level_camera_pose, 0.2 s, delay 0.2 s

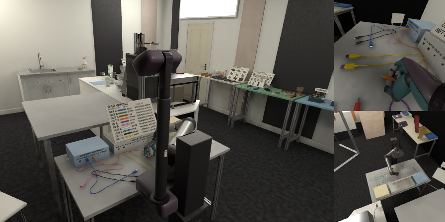R -90 897 1390, 14 88 -45, -95 0 -30, 0, tips 18 35 106, 19 56 107, 6 43 68, -10 40 61, -21 40 55. Base. Camera 901, 1 34 94, 100 -4 0
R477724597514588455405500470000t500500500i500500500m500500500r500500500l500500500 B500500500

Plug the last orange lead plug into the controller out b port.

R478720597t500505498i501493497m500500496r500501496l500500498
